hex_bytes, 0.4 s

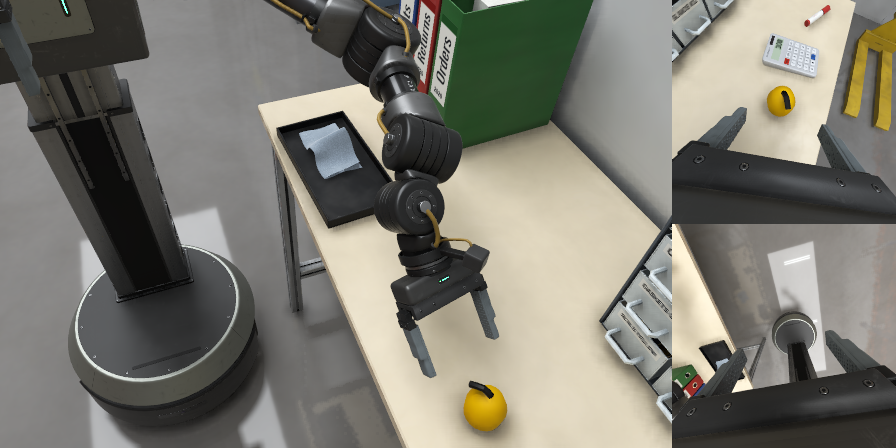R -342 288 415, 0 100 0, -94 0 -34, 110. L 169 666 364, 36 73 -59, -86 0 -52, 100. Camera 769, 0 75 66, 100 0 0

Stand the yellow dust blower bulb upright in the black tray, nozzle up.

80080180080080080000083D7B5B437F281A7F9181
